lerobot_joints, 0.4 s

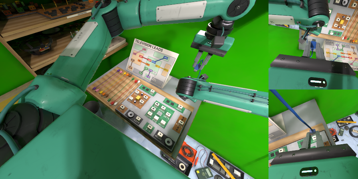R joints 88 16 -105 105 47 -90 -67, 612 -30 208, 61 -21 -77, -32 -95 0, 17. L joints 104 18 -85 91 101 -98 68, 574 7 429, 4 0 -100, 10 99 0, 17. Torso joints 759. Base. Head 32 50. Camera 122 41 706, 54 34 -77, 53 -85 0
{"right_j1.pos": 88.5, "right_j2.pos": 16.4, "right_j3.pos": -105.0, "right_j4.pos": 105.4, "right_j5.pos": 46.6, "right_j6.pos": -90.4, "right_j7.pos": -66.5, "right_grip.pos": 15, "left_j1.pos": 104.0, "left_j2.pos": 18.0, "left_j3.pos": -84.6, "left_j4.pos": 90.9, "left_j5.pos": 101.2, "left_j6.pos": -98.4, "left_j7.pos": 68.4, "left_grip.pos": 16, "t1.pos": 758.9, "forward.pos": 0.0, "left.pos": 0.0, "turn_left.pos": 0.0, "pan.pos": 32.1, "tilt.pos": 49.8}

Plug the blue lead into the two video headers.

{"right_j1.pos": 83.8, "right_j2.pos": 17.6, "right_j3.pos": -110.1, "right_j4.pos": 104.0, "right_j5.pos": 38.4, "right_j6.pos": -80.3, "right_j7.pos": -70.5, "right_grip.pos": 0, "left_j1.pos": 97.2, "left_j2.pos": 25.8, "left_j3.pos": -90.0, "left_j4.pos": 98.2, "left_j5.pos": 90.3, "left_j6.pos": -89.4, "left_j7.pos": 66.5, "left_grip.pos": 0, "t1.pos": 761.2, "forward.pos": 0.0, "left.pos": 0.0, "turn_left.pos": 0.0, "pan.pos": 32.1, "tilt.pos": 49.7}
